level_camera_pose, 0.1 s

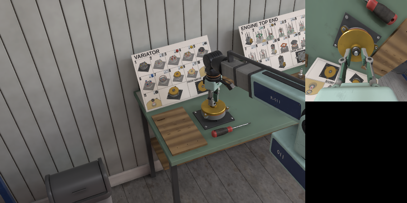R 179 1031 1280, 0 100 0, -63 0 -78, 28. Base. Camera 1120, -7 62 78, 99 11 0
R545758570500600500437500422028 B500500500

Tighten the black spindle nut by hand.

R545758570500600500498500400028
